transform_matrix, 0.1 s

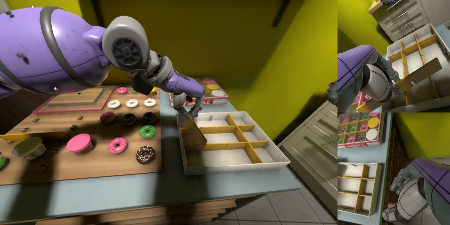R 411 -440 181, -41 68 -61, 81 -3 -59, 39, tips 15 20 124, 21 74 125, 4 74 125, -12 75 122. L 459 -78 102, 3 -10 -99, -24 96 -11, 0, tips 15 -41 123, 23 -55 125, 6 -55 124, -11 -43 55. Base. Camera 222 -6 320, 76 -5 -65, -7 -100 0
right matrix: 0.418 0.810 -0.412 0.411 0.735 -0.035 0.677 -0.440 0.534 -0.586 -0.610 0.181; gripper: 0.039; thumb: 0.015 0.020 0.124; index: 0.021 0.074 0.125; middle: 0.004 0.074 0.125; ring: -0.012 0.075 0.122
left matrix: -0.969 -0.243 0.034 0.459 -0.246 0.964 -0.104 -0.078 -0.008 -0.110 -0.994 0.102; gripper: 0.000; thumb: 0.015 -0.041 0.123; index: 0.023 -0.055 0.125; middle: 0.006 -0.055 0.124; ring: -0.011 -0.043 0.055
base: 0.000 0.000 0.000

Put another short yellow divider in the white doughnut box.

right matrix: 0.418 0.810 -0.412 0.411 0.734 -0.035 0.678 -0.440 0.535 -0.586 -0.609 0.181; thumb: 0.015 0.020 0.125
left matrix: -0.986 -0.167 0.025 0.452 -0.169 0.979 -0.115 -0.109 -0.006 -0.117 -0.993 0.101; thumb: 0.015 -0.052 0.119; index: 0.022 -0.050 0.122; middle: 0.006 -0.049 0.122
